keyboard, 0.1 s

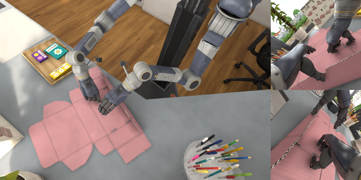R -134 805 423, -1 100 1, 56 1 -83, 28, tips 16 17 107, 16 76 107, 6 44 74, -10 40 66, -21 39 60. L -38 734 349, -16 98 -12, 80 20 57, 96, tips 15 13 123, 21 -105 125, 4 -106 125, -13 -107 121, -28 -105 102. Base. Camera 1554, 10 86 51, 99 -11 0

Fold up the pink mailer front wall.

R> z4 L> x8 thumb 0 -1 0
